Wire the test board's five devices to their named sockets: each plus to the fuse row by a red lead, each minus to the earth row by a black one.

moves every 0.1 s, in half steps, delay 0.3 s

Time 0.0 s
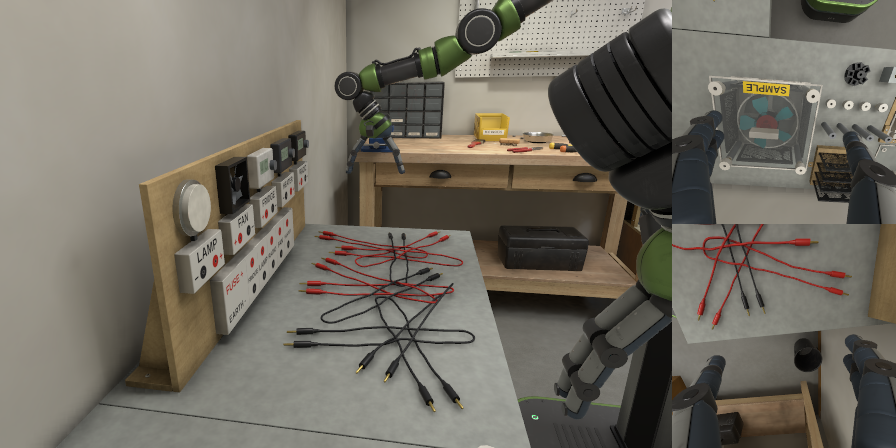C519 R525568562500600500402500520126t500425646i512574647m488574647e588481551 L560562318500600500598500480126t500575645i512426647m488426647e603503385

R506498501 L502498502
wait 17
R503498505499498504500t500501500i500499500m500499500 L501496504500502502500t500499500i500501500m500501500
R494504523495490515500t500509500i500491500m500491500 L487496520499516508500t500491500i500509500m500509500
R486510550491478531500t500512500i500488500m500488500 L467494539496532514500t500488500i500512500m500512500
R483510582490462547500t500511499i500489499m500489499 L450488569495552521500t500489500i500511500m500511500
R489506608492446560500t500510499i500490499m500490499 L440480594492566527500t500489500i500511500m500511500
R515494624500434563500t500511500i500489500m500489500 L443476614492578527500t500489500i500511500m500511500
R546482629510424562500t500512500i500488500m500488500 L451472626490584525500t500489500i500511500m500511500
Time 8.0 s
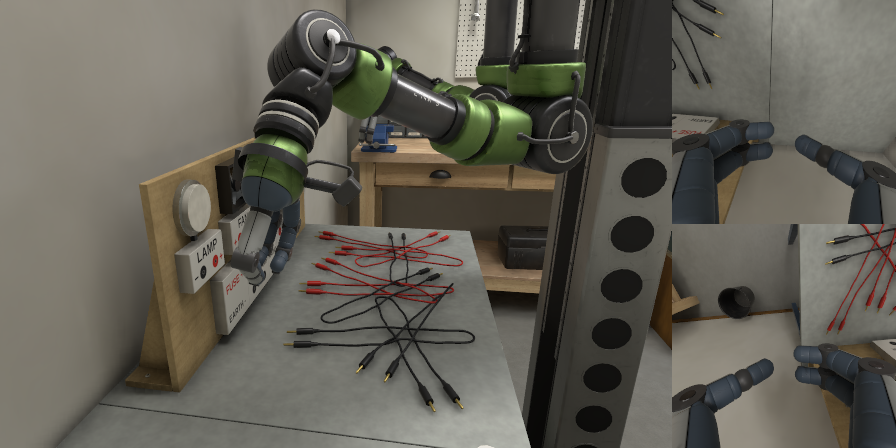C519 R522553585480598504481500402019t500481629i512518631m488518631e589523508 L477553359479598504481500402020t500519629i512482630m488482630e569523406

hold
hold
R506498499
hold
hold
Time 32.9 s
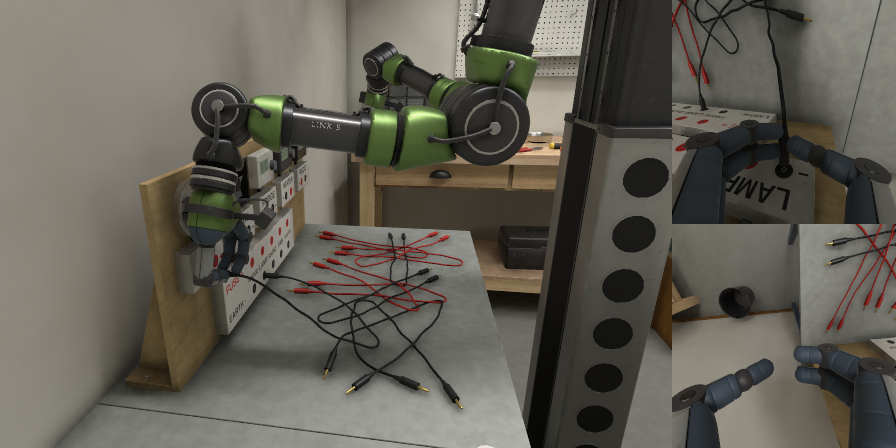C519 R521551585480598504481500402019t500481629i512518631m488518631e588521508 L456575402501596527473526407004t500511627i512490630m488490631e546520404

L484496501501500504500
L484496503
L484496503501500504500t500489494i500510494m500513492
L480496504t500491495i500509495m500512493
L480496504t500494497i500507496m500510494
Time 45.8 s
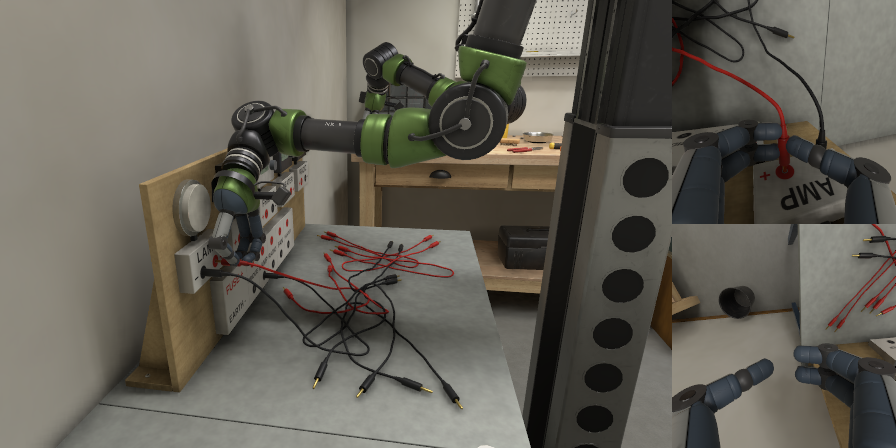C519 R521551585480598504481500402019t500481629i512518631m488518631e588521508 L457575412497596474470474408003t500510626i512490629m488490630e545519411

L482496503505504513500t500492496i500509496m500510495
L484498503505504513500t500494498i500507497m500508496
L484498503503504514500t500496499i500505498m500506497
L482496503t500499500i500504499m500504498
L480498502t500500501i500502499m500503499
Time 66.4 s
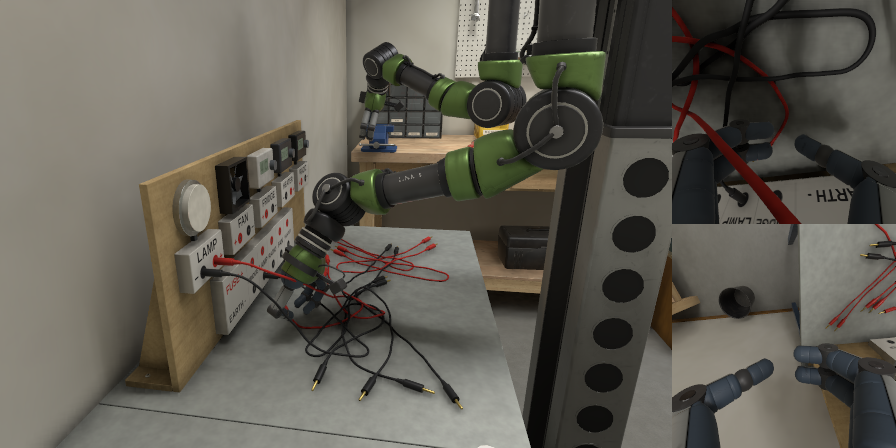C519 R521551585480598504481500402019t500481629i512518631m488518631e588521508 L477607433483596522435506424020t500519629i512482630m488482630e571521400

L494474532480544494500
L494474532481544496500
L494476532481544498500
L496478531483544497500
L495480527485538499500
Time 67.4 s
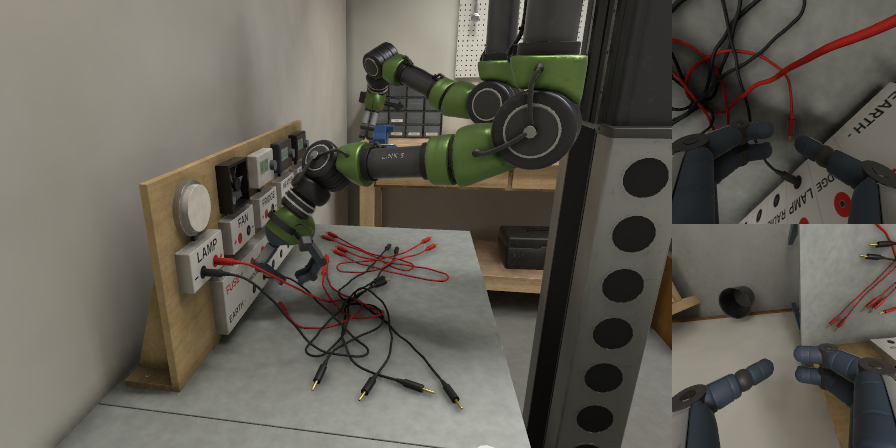C519 R521551585480598504481500402019t500481629i512518631m488518631e588521508 L475597444496600505405497469020t500519629i512482630m488482630e565521402

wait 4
L504500499
hold
hold
hold
L496516501500496500500
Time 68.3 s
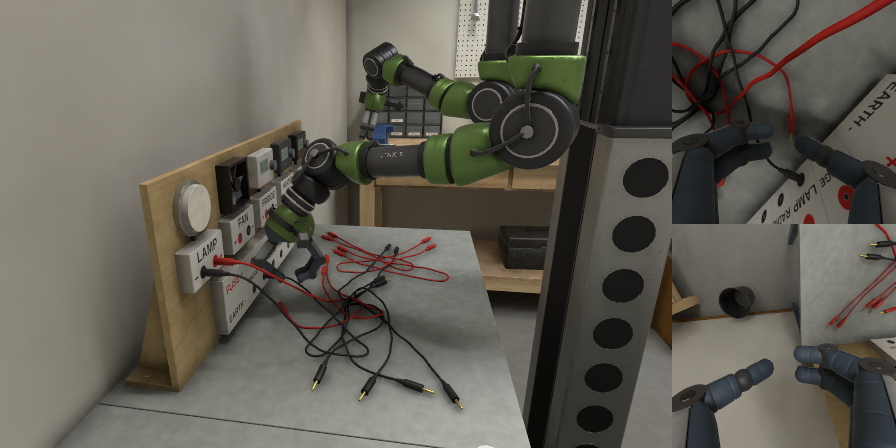C519 R521551585480598504481500402019t500481629i512518631m488518631e588521508 L475597444496600504404497471020t500519629i512482630m488482630e565521402

L490534502500492500500
L483554505500488500500
L479564508500486500500
L483566507500486500500
L489560506500490502500
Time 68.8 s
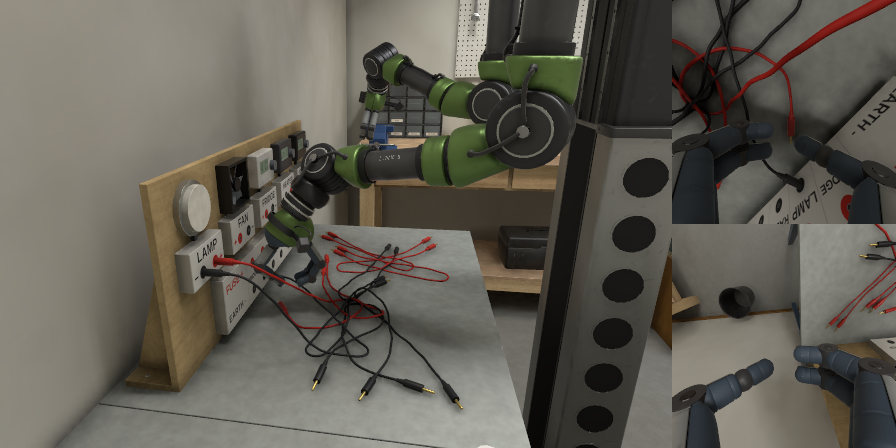C519 R521551585480598504481500402019t500481629i512518631m488518631e588521508 L473601445496600504405497468020t500519629i512482630m488482630e562521404

L496548503
L500536500
L502524498
L502518498
L502512498
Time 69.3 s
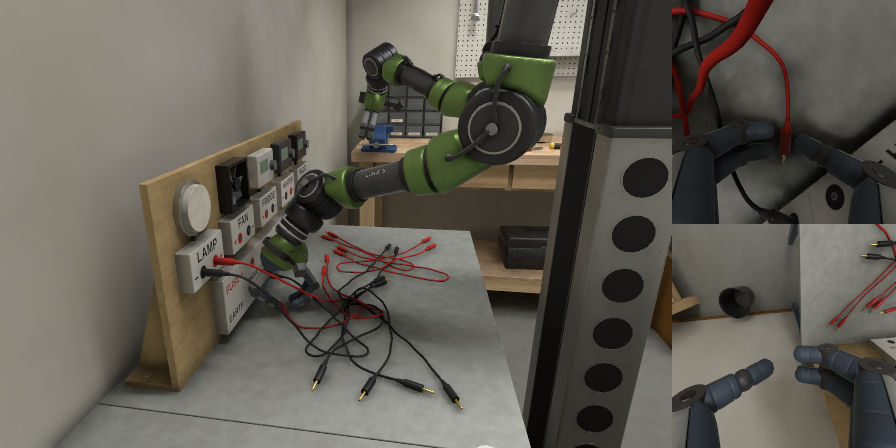C519 R521551585480598504481500402019t500481629i512518631m488518631e588521508 L471613446495600503408497462020t500519629i512482630m488482630e555521409

hold
Lt500501501
Li500500501
hold
hold
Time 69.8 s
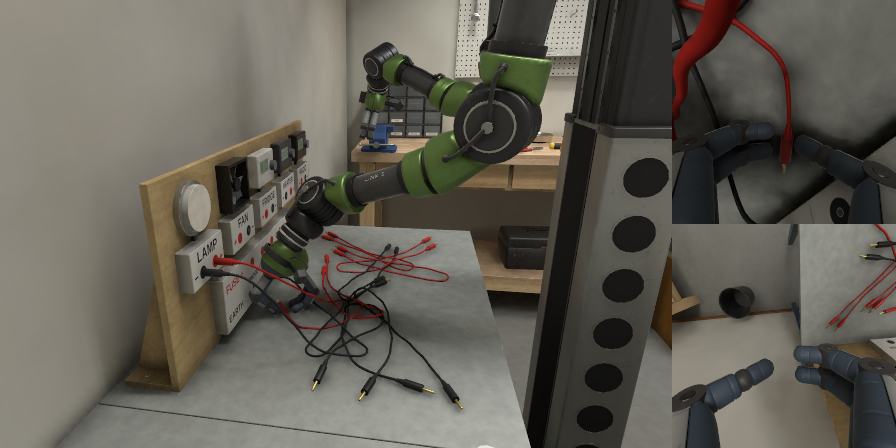C519 R521551585480598504481500402019t500481629i512518631m488518631e588521508 L471615446495600503408496462019t500518629i512482630m488482630e554520409

Lt500496501i500504501m500505500
hold
Li500504501
Lt500496501i500504501m500505500
Lt500496501i500504501
Lt500496501i500504501m500505501
Lt500502501i500505501m500499500
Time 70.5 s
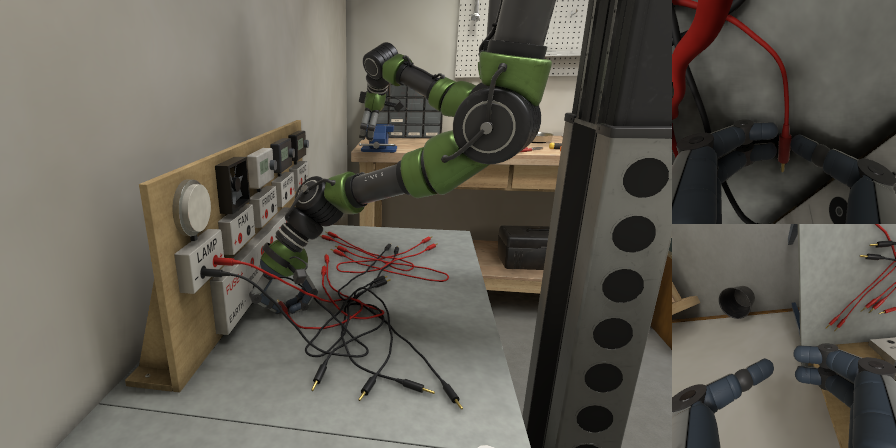C519 R521551585480598504481500402019t500481629i512518631m488518631e588521508 L470615446495600503408496462010t500514629i512487630m488487630e554521409

Lt500499499i500501499m500502498
Lt500494497i500503498m500505497
Lt500490494i500506496m500508496
Lt500489494m500508496
Li500507497
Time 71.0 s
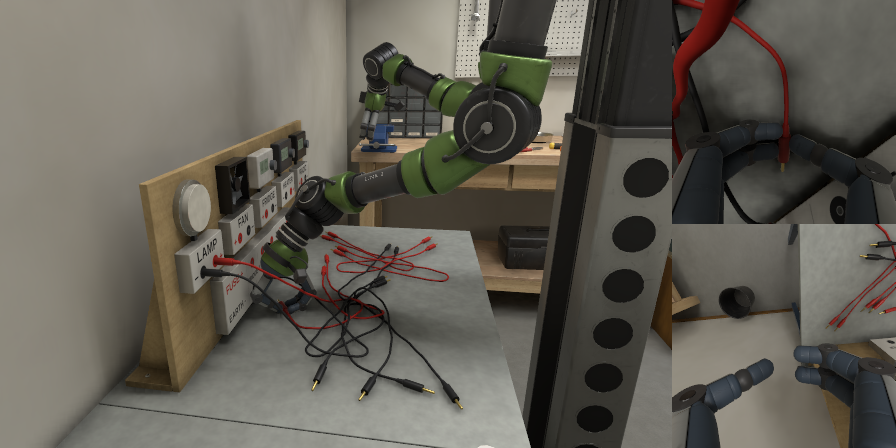C519 R521551585480598504481500402019t500481629i512518631m488518631e588521508 L470615446495600503408496462006t500513628i512490630m488489630e554521409

hold
hold
L504488497
L506470499500498500500
L515444501500488500500
L526422507502476498500
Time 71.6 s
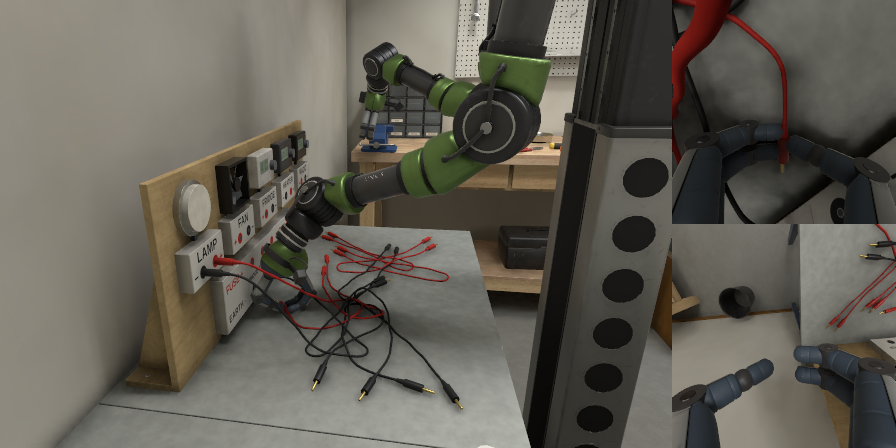C519 R521551585480598504481500402019t500481629i512518631m488518631e588521508 L470615446495600503408496462004t500511627i512490629m488489630e554521409

L543404512502462498500
L557392520502454498500
L568384524500446498500
L576386526500444498500
L592410531501442496500
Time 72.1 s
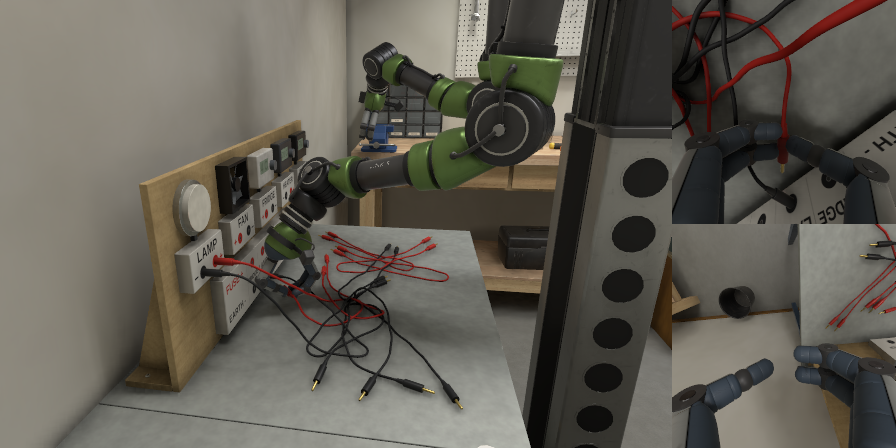C519 R521551585480598504481500402019t500481629i512518631m488518631e588521508 L475602447495600503414497449004t500510627i512490630m488489630e560521406

L601440536501442496500
L573470543501442496500
L526490548501442496500
L460504544502442498500
L413514533502444498500
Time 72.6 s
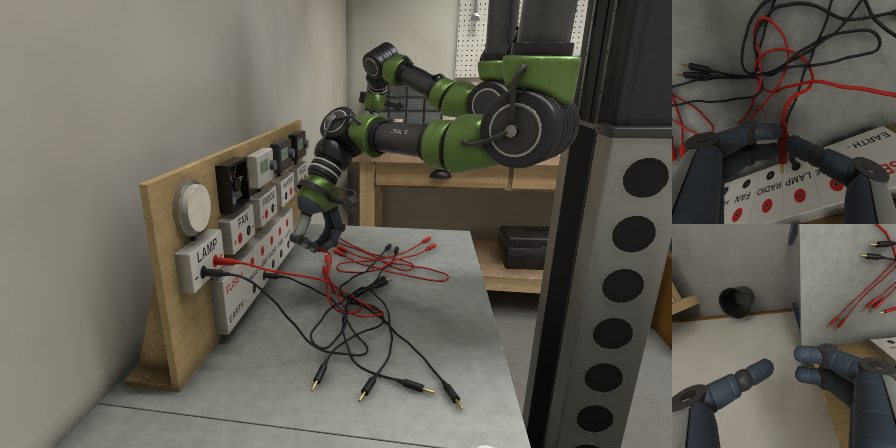C519 R521551585480598504481500402019t500481629i512518631m488518631e588521508 L492584453495600502440499420004t500510627i512490630m488489630e563521403

L396524522502456498500
L405534514502472498500
L428540508500486500500
L452538505
L476526503
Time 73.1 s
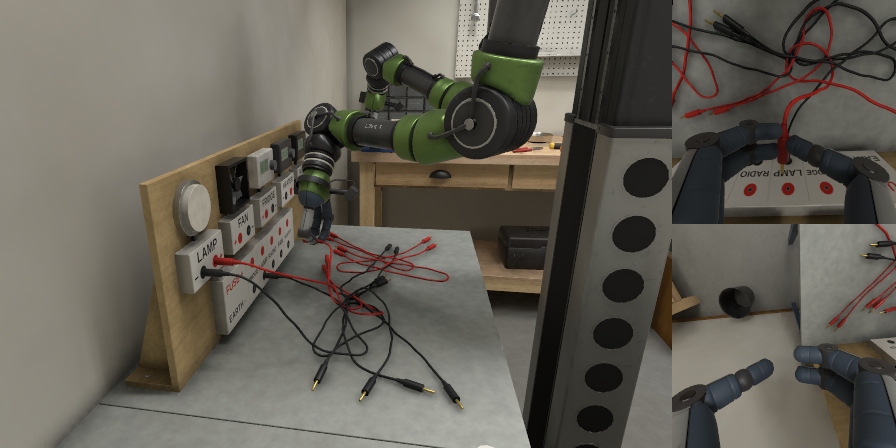C519 R521551585480598504481500402019t500481629i512518631m488518631e588521508 L481586461496600501473500404004t500510627i512490630m488489630e548519418

hold
L498504498
hold
hold
hold
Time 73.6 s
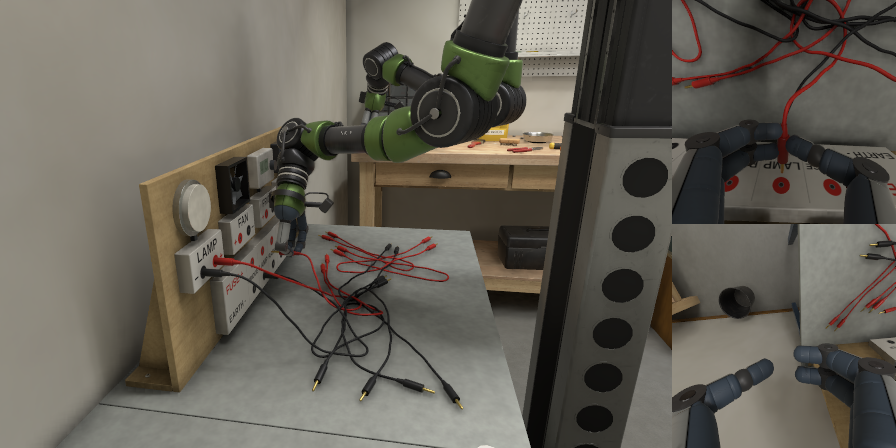C519 R521551585480598504481500402019t500481629i512518631m488518631e588521508 L473592462496600501477500403004t500510627i512490630m488489630e542517422

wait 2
L500496498
L496492499
L492488500
L492486502500500498500
L490490502
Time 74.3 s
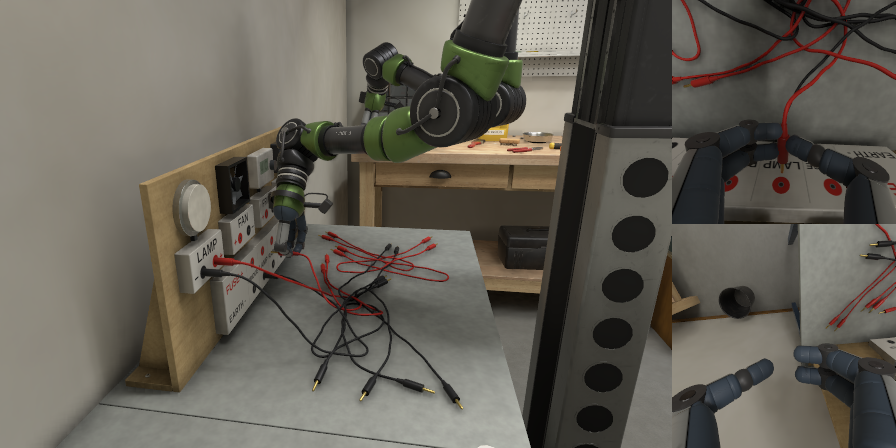C519 R521551585480598504481500402019t500481629i512518631m488518631e588521508 L473592462496600501477500403004t500510627i512490630m488489630e542517422

L490494502
L490500500
L490504500
L490506500
L490506500
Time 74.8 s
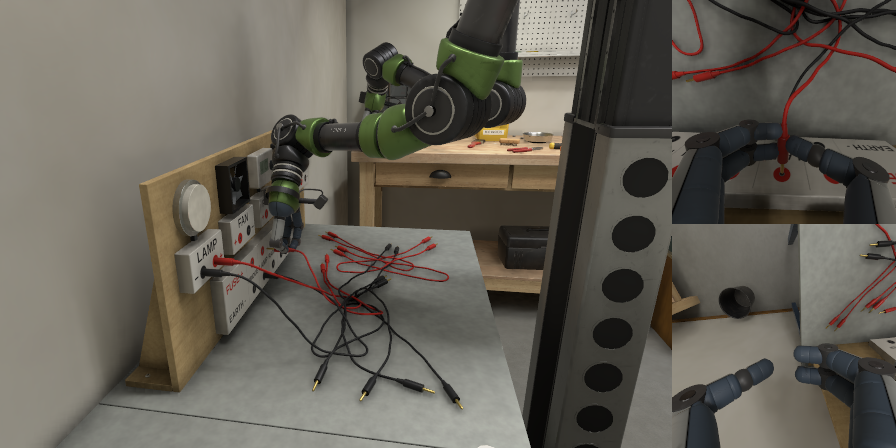C519 R521551585480598504481500402019t500481629i512518631m488518631e588521508 L470590463497600501477500403004t500510627i512490630m488489630e540516424

L492504500500500502500
L494502499501500504500
L494502499
L494500501501500506500
L494500501
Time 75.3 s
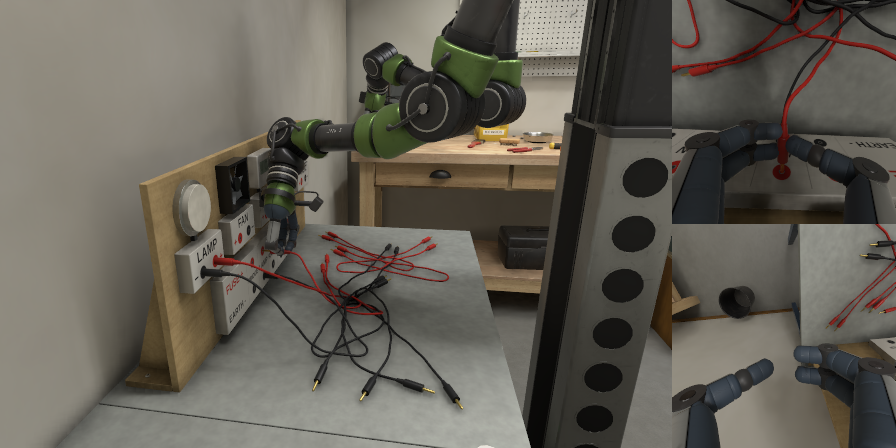C519 R521551585480598504481500402019t500481629i512518631m488518631e588521508 L468591463496600501477500403004t500510627i512490630m488489630e538515425

L494500499503500506500
L494500499
hold
hold
hold
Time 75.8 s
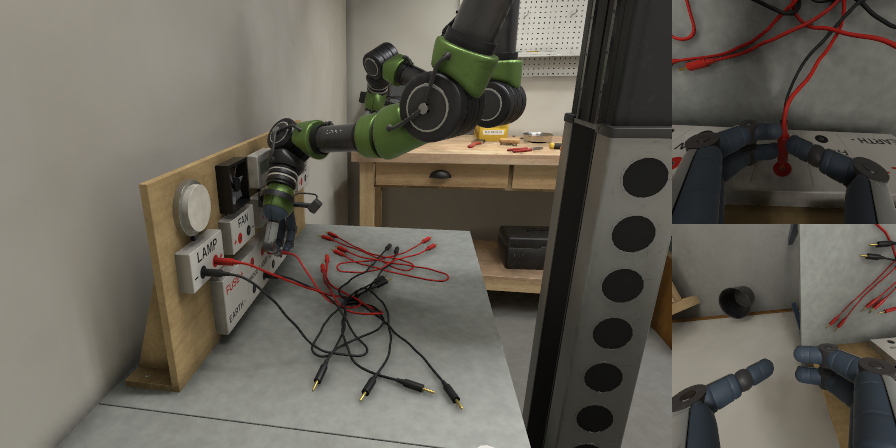C519 R521551585480598504481500402019t500481629i512518631m488518631e588521508 L467592463493600502476500403004t500510627i512490630m488489631e539515425

L498498498500500502500t500488493i500510494m500512494
L494496499t500486490i500513492m500514492
L492494502501500504500t500486490m500515491
L488494502501500506500t500486490
L486494503502500508500
L486496503502500510500
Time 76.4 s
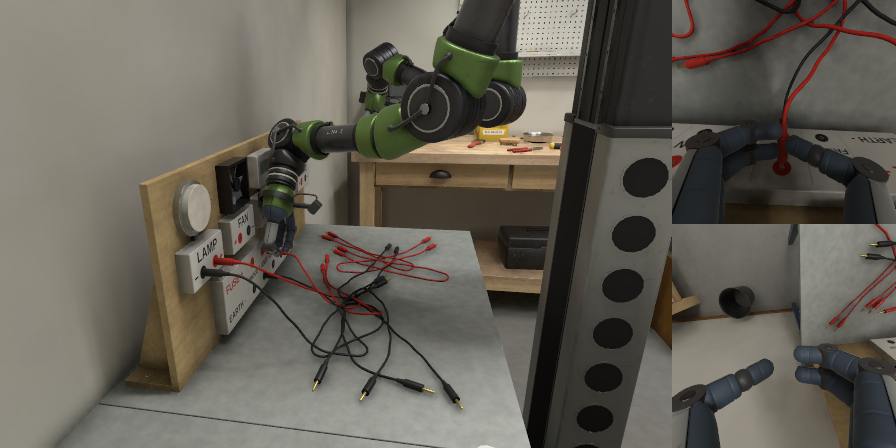C519 R521551585480598504481500402019t500481629i512518631m488518631e588521508 L466592463492600502476500403003t500510627i512490630m488489631e539515425

L484496503502500510500
L482496501
L482496501
hold
hold
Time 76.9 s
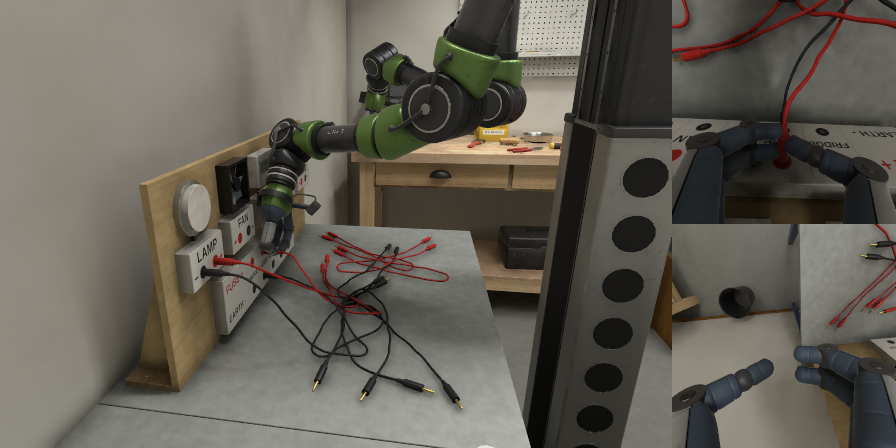C519 R522551585480598504481500402019t500481629i512518631m488518631e588521508 L464591464487599503476500403002t500509626i512490630m488489631e539516424

hold
L496496501t500493496i500508496m500509495
L500496500t500499500i500501500m500501500
L502496500t500501500i500499500m500499500
L502496498t500502500i500498500m500497500
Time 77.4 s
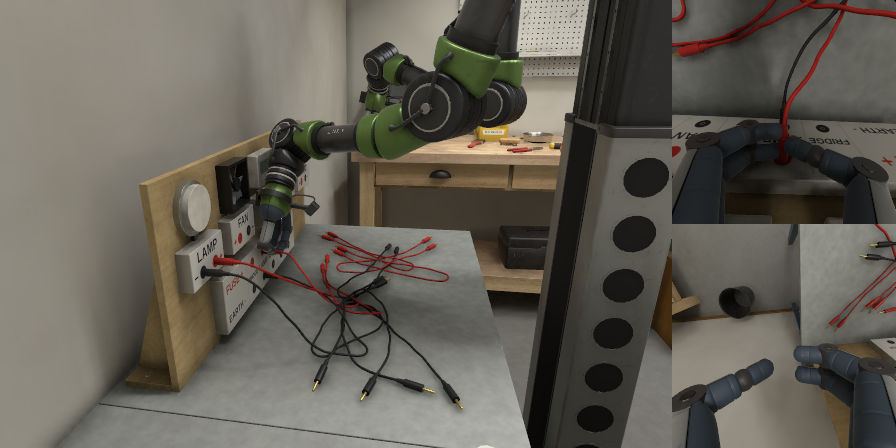C519 R522551585480598504481500402019t500481629i512518631m488518631e588521508 L464591464486599503476500403002t500509626i512490630m488489631e539515425

L507482497t500503499i500497499m500497499
L517462493500498500500t500506500i500494499m500494499
L528442476502490500500t500506502i500494500m500495500
L536428454504478499500m500497500
L542426421506462501500t500503502i500498501
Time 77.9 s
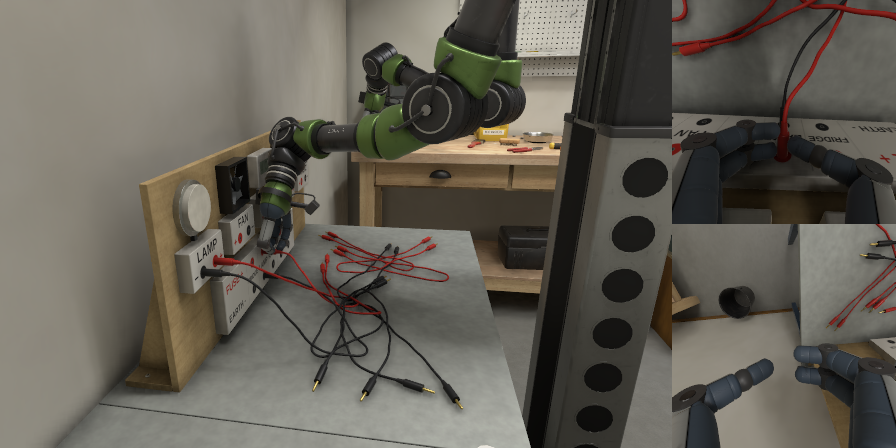C519 R521551585480598504481500402019t500481629i512518631m488518631e588521508 L464589464486599503477500403011t500514626i512486630m488485631e540516423

L545430394511452504500
L547436375516450511500t500501501
L550440366520452519500
L551442362519452523500
L553446362518450521500
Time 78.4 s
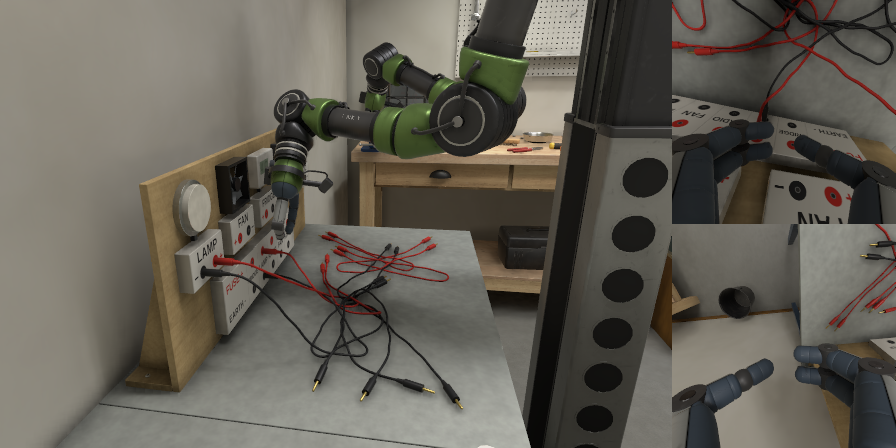C519 R521551585480598504481500402019t500481629i512518631m488518631e588521508 L472575449483598505500505400020t500519629i512482631m488482631e551520412

L552460360516446517500
L550478360515442513500
L550502360512438508500
L549526364511434502500
L544556378509428494500
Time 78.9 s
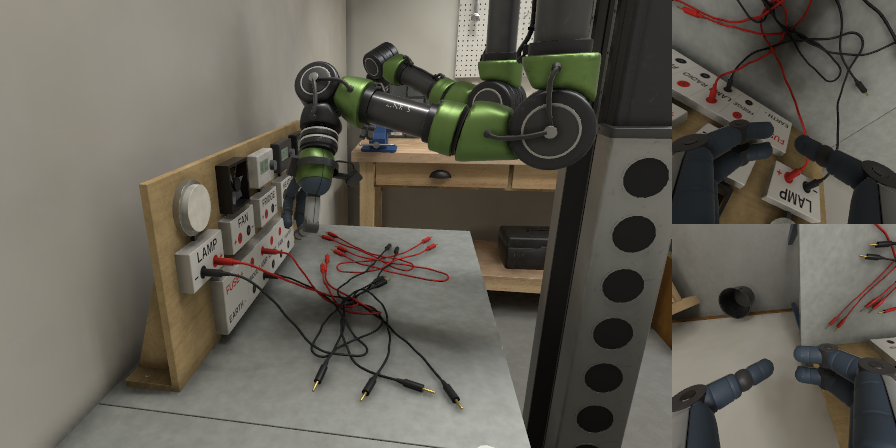C519 R521551585480598504481500402019t500481629i512518631m488518631e588521508 L481566421467594509533520408020t500519629i512482631m488482631e573520399

L536582399510426488500
L524606432511426484500
L513618463511428482500
L505612485509436482500
L503596493505448483500
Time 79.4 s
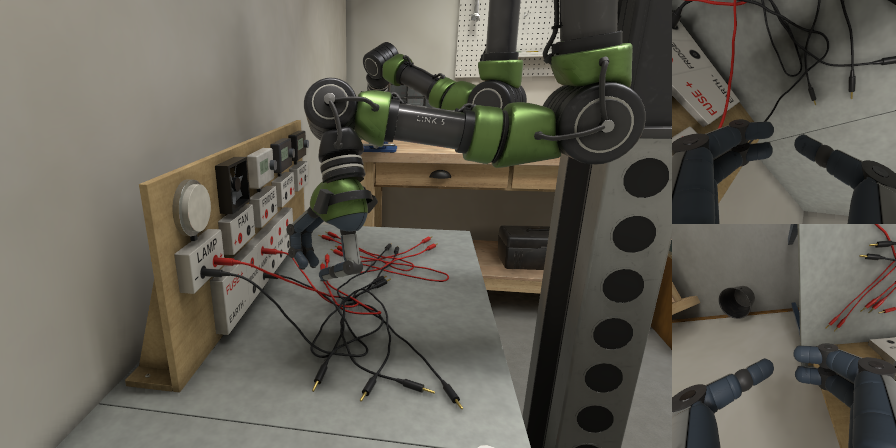C519 R521551585480598504481500402019t500481629i512518631m488518631e588521508 L489577397468595500573525436020t500519629i512482631m488482631e580520402

L502562498502466487500
hold
hold
hold
hold
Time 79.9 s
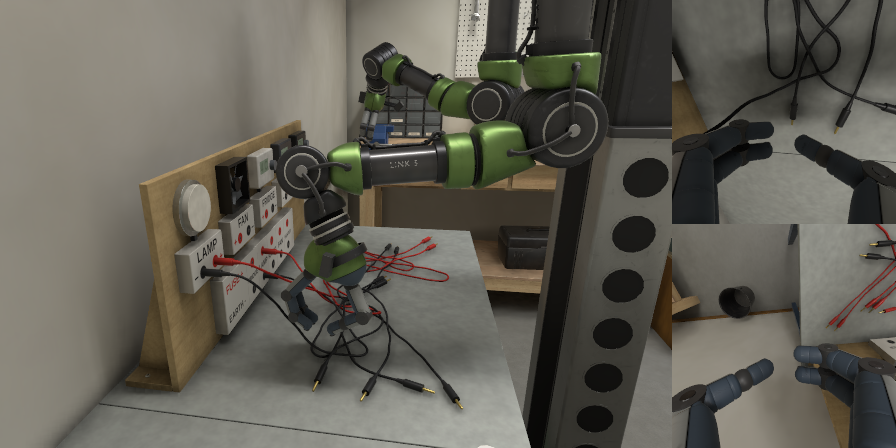C519 R521551585480598504481500402019t500481629i512518631m488518631e588521508 L490595395479598494592518466020t500519629i512482631m488482631e570521403

hold
hold
hold
L500500500
hold
hold
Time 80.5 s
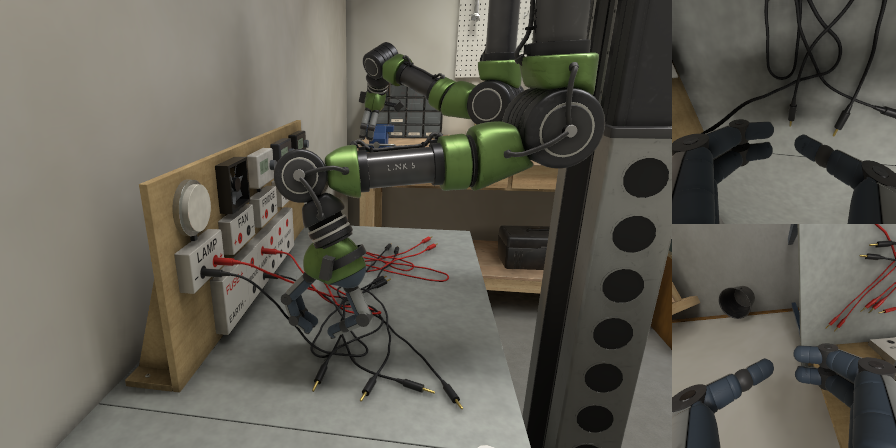C519 R521551585480598504481500402019t500481629i512518631m488518631e588521508 L490595395479598494592518466020t500519629i512482631m488482631e570521403

hold
L502518502501502494500
L500540502500502488500
L500562502500502478500
L500576502499502472500
L500574502499500472500
L500568502499500476500
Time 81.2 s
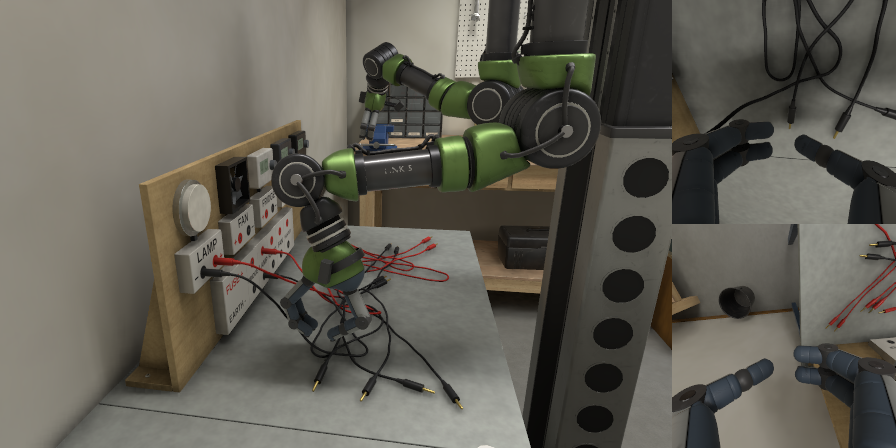C519 R521551585480598504481500402019t500481629i512518631m488518631e588521508 L490599396483598494593514465020t500519629i512482631m488482631e565521403

L500552502
L502538502500500492500
L504526499
L502518500
hold
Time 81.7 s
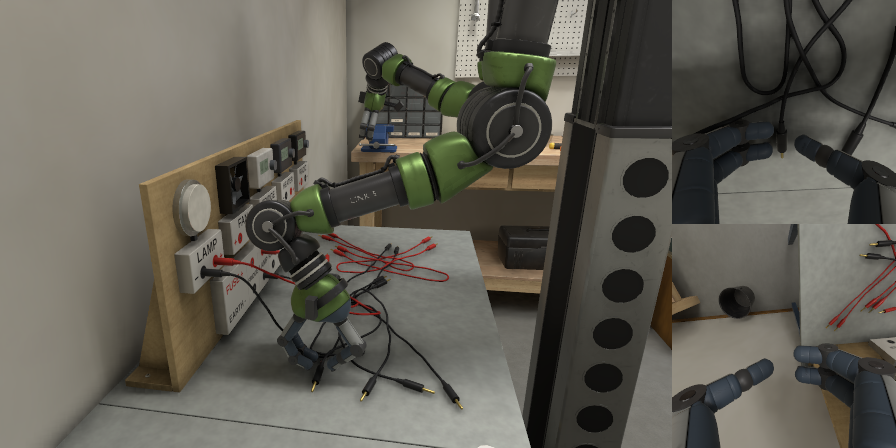C519 R521551585480598504481500402019t500481629i512518631m488518631e588521508 L490613396499600494594498465020t500519629i512482631m488482631e551520404

hold
hold
hold
L502506500t500501501
Lt500496501i500504501m500505500
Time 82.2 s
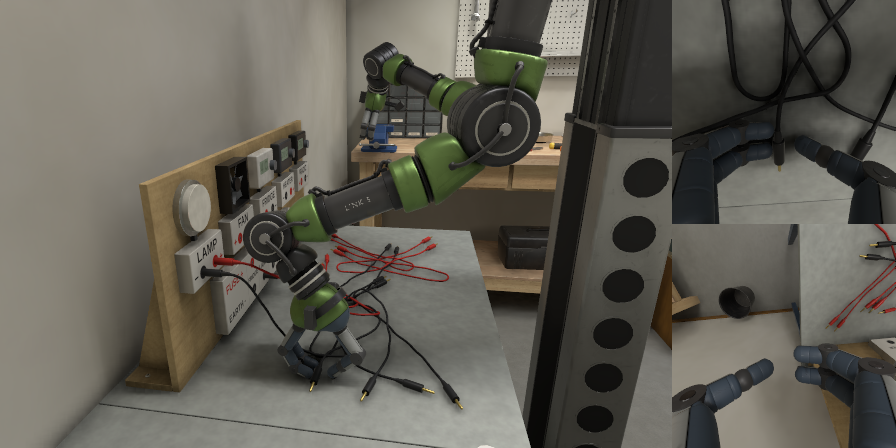C519 R521551585480598504481500402019t500481629i512518631m488518631e588521508 L490615396500600494594497465020t500519629i512482630m488482631e550520404

hold
Li500504501m500505500
Lt500496501i500505501m500505500
Lt500496501m500505500
Lt500496501i500505501m500505500
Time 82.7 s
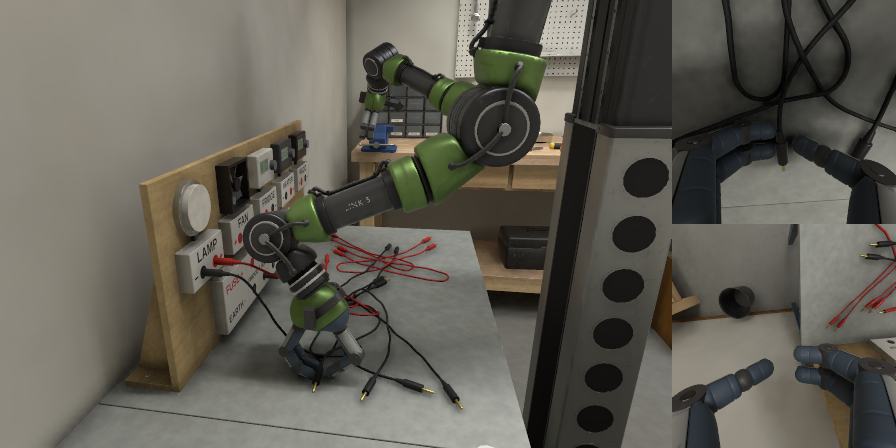C519 R521551585480598504481500402019t500481629i512518631m488518631e588521508 L490615396501600494594497465013t500516629i512485630m488486631e550520404

Lt500500501i500501500m500501499
Lt500496498i500504498m500504497
Lt500492495i500507496m500507495
Lt500489494i500508496m500509495
hold
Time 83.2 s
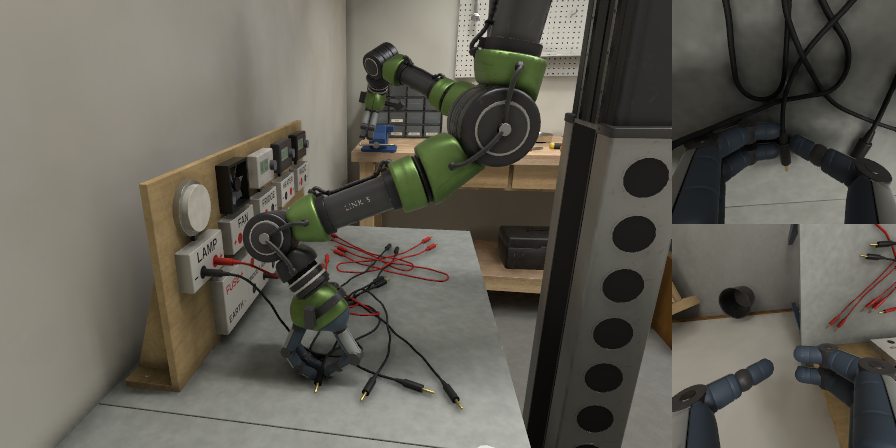C519 R521551585480598504481500402019t500481629i512518631m488518631e588521508 L490615396501600494594497465007t500513629i512489630m488489631e550520404

hold
L499496486
L497486472
L493468454498500502500
L494448450499504504500
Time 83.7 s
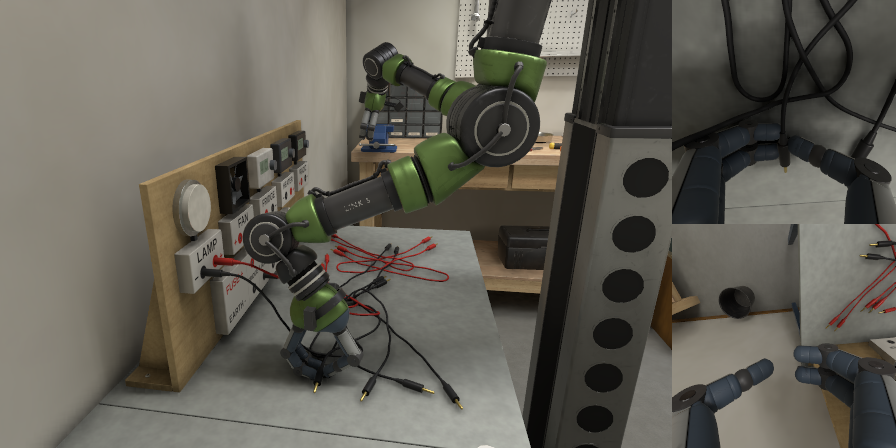C519 R521551585480598504481500402019t500481629i512518631m488518631e588521508 L490615396500600494594498465005t500512627i512490629m488490630e550520404

L507426482502524512500
L522410528505546517500
L534406571508564523500
L539410596513574526500
L532422612517578525500
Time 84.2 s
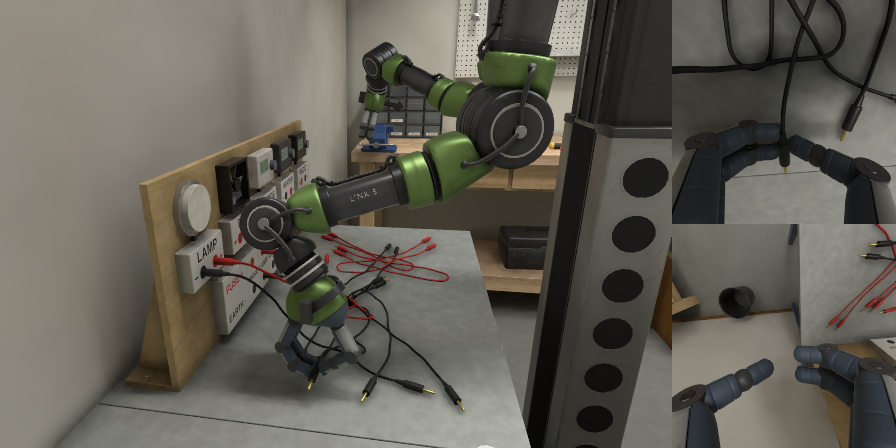C519 R521551585480598504481500402019t500481629i512518631m488518631e588521508 L489605391495600496590503456005t500511628i512490630m488490630e559521403

L520434623521580524500
L502448628523580522500
L489458631526578519500
L473456625528578517500
L463456617529578515500
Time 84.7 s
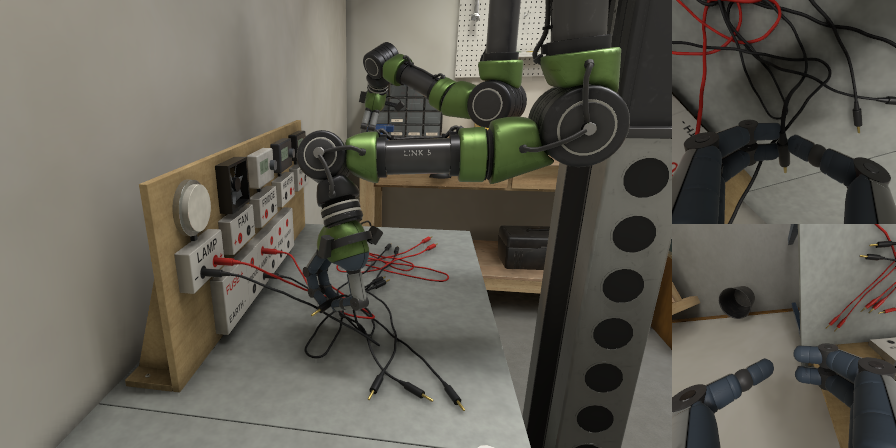C519 R521551585480598504481500402019t500481629i512518631m488518631e588521508 L494589413480597513553522418005t500511628i512490630m488490630e579520400

L449486593531578512500
L436530569532578508500
L428572550533578504500
L425596543531576502500
L433598541525558501500
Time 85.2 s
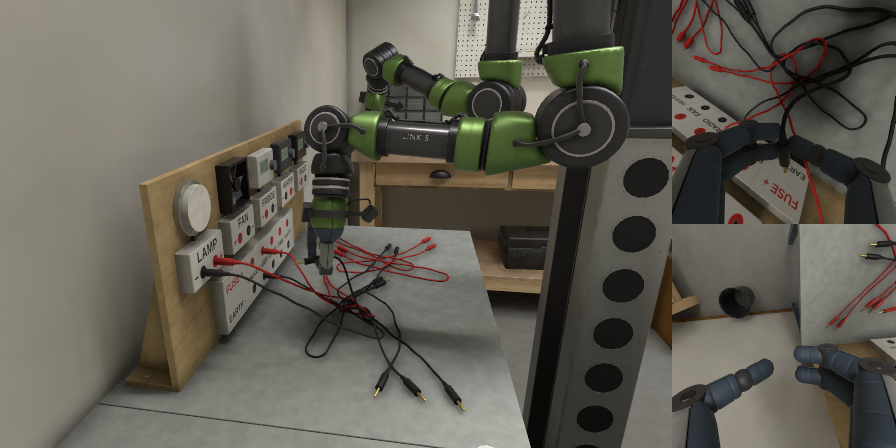C519 R521551585480598504481500402019t500481629i512518631m488518631e588521508 L486585436487590542501543410005t500511628i512490630m488490630e574520399

L441586542516538501500
L455566539508518500500
L468548533
L484528521
L494514511
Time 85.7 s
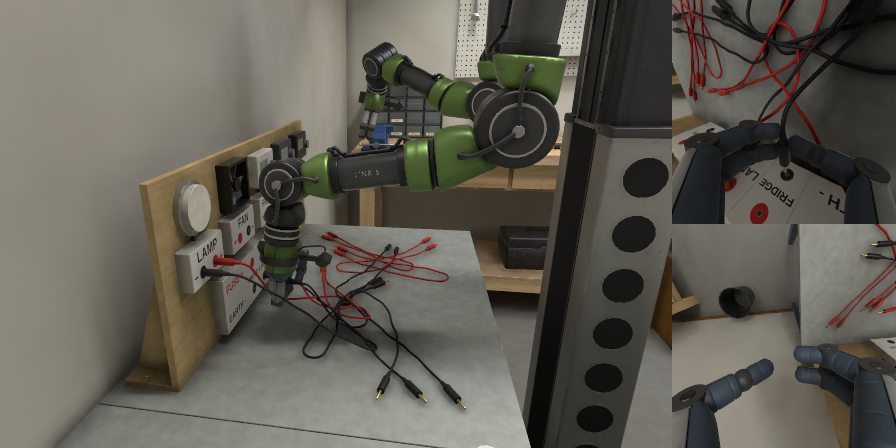C519 R521551585480598504481500402019t500481629i512518631m488518631e588521508 L473602446506581558469556423005t500511628i512490630m488490630e555521406

hold
hold
hold
hold
L500502502503494506500
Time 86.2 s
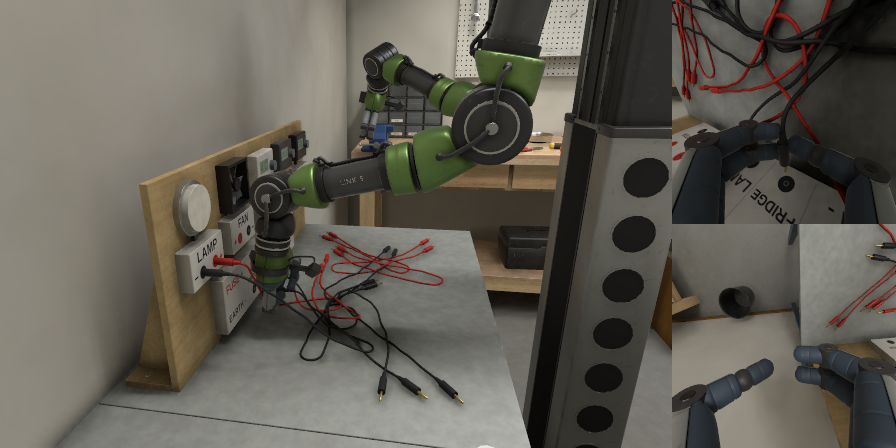C519 R521551585480598504481500402019t500481629i512518631m488518631e588521508 L470606448506582558468556424005t500511628i512490630m488490630e551520407

L500500502506486511500
L500500502509480517500
L498500502509480517500
L496500503509484513500
L493500503
L491502504
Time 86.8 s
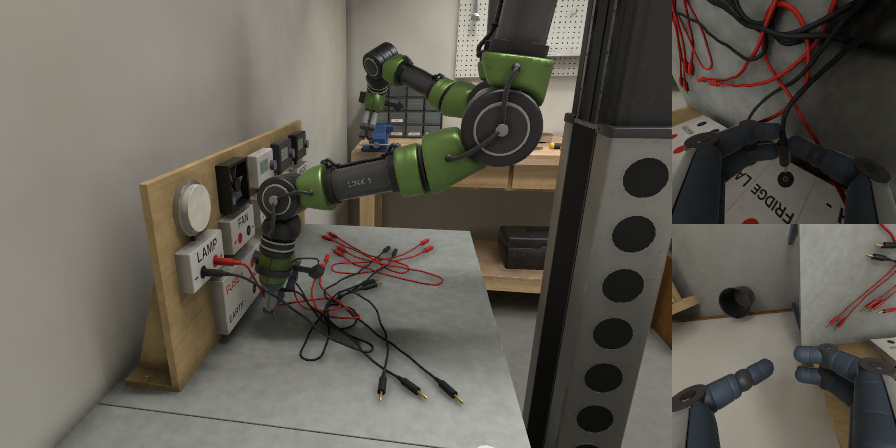C519 R521551585480598504481500402019t500481629i512518631m488518631e588521508 L470606449495580560470556423005t500511628i512490630m488490630e555521406

L491504506
L491506506500500500500
L493506505
L493504505
L495502505
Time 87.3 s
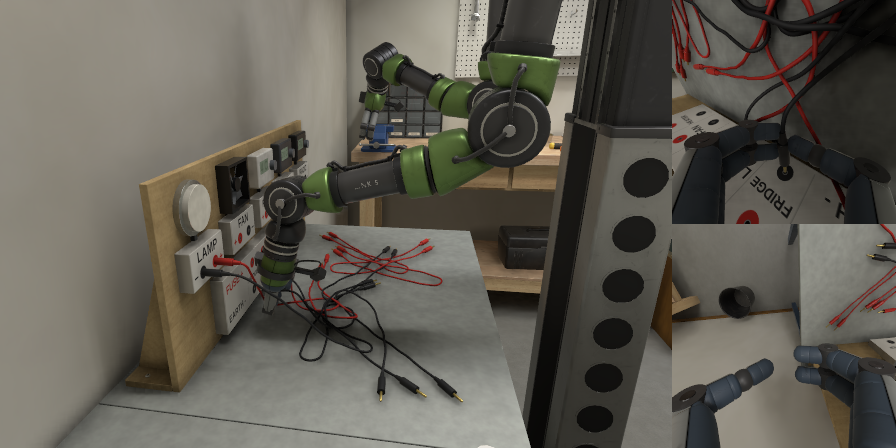C519 R521551585480598504481500402019t500481629i512518631m488518631e588521508 L468606449490578562472557423005t500511628i512490630m488490630e555521406

L494502503
L494502503
L492500502
L492500502
hold
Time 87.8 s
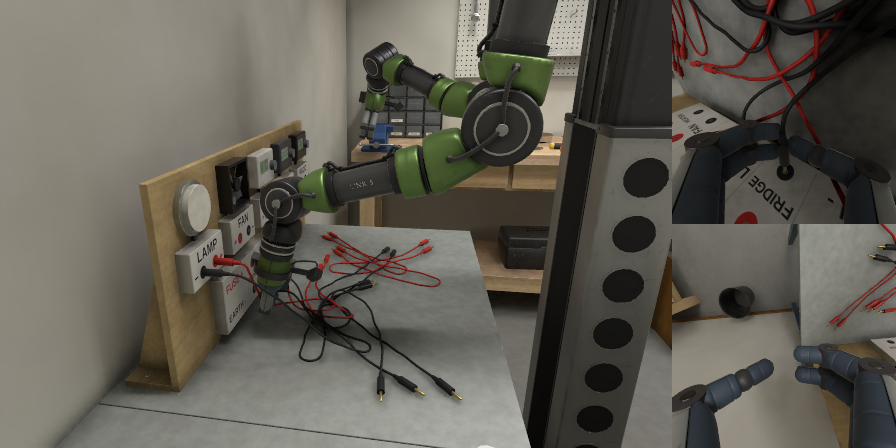C519 R521551585480598504481500402019t500481629i512518631m488518631e588521508 L466606450490578561471557423005t500511628i512490630m488490630e553521406

hold
L498500502
hold
hold
L496500503t500487491i500511494m500513493
L492500502t500485489i500513493m500515492
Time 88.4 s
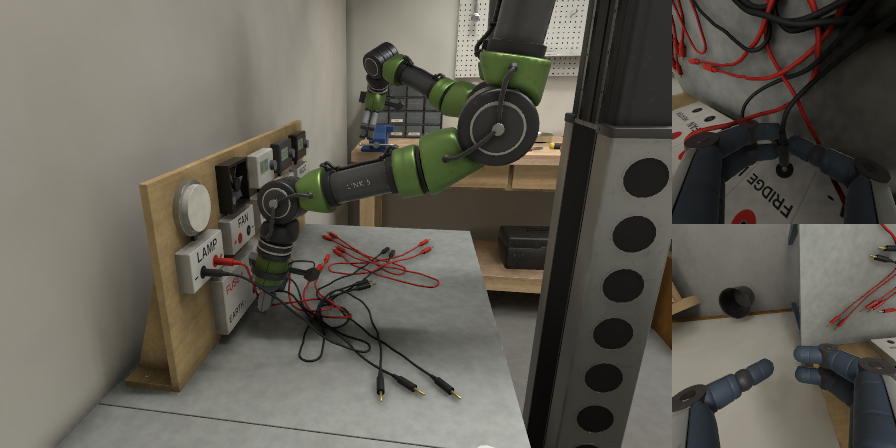C519 R521551585480598504481500402019t500481629i512518631m488518631e588521508 L465606450490578561471557423005t500511628i512490630m488489630e553520407

L490500502
L486498503
L483498505
L481498506
L482500503
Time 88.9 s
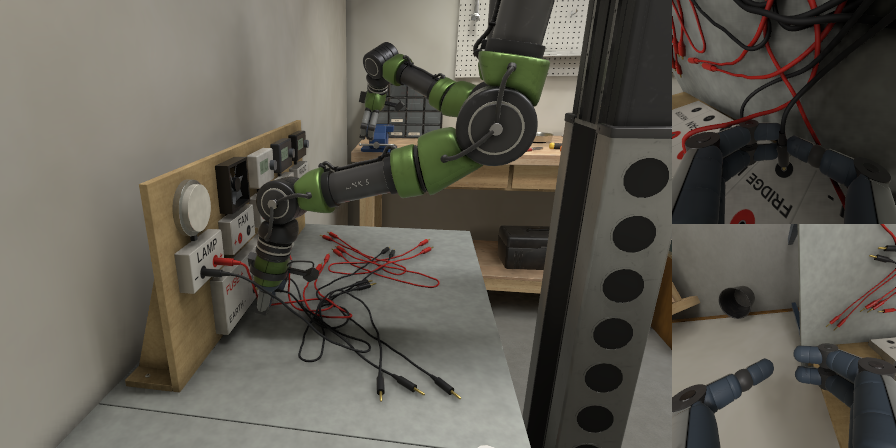C519 R521551585480598504481500402019t500481629i512518631m488518631e588521508 L465606450490578561472557423003t500510626i512490629m488489631e552520407

L482498503
L483498505
L483498505
hold
hold
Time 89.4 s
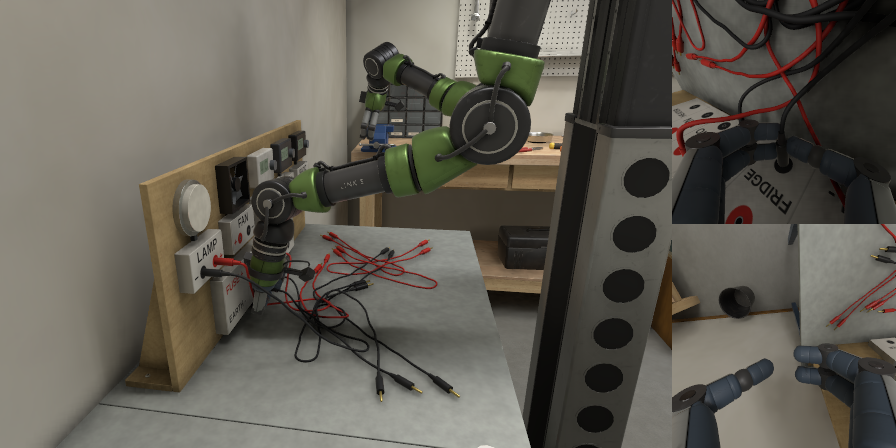C519 R522551585480598504481500402019t500481629i512518631m488518631e588521508 L463606450490579561472557423003t500510625i512490630m488489631e550520407

L483498505
hold
L481498506
hold
hold
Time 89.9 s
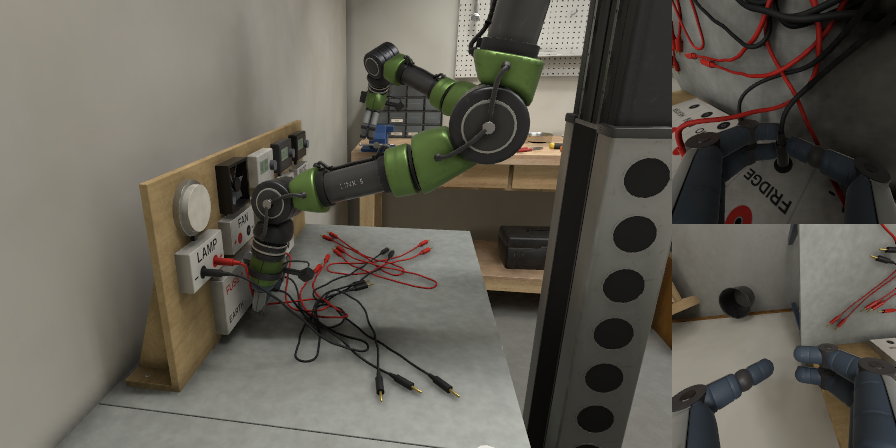C519 R522551585480598504481500402019t500481629i512518631m488518631e588521508 L463606450490579561472556423003t500510625i512490630m488489631e549520408

L481498506
hold
hold
hold
L494498503t500489494i500511493m500514492
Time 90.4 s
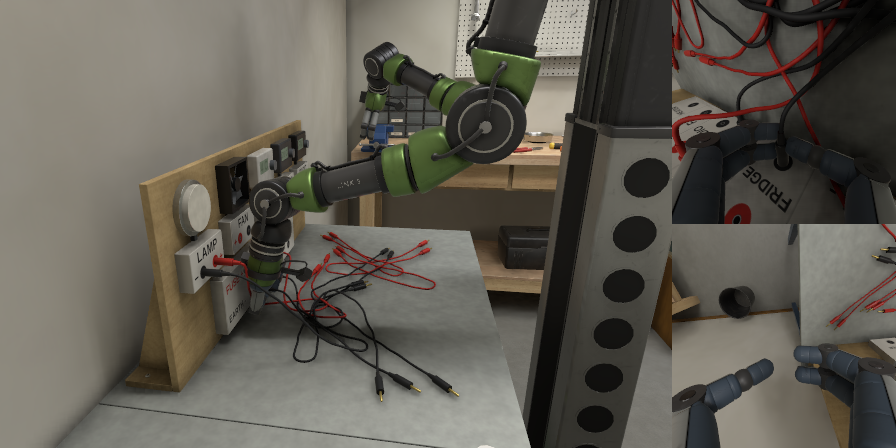C519 R522551585480598504481500402019t500481629i512518631m488518631e588521508 L462607451490579561472556422003t500509625i512490630m488489631e549520408

L500498502t500497499i500504497m500506496
Lt500506503i500495500m500497499
L502496500t500509504i500492501m500493500
L506484491t500509505i500492501m500493500
L517466481500502498500t500508504
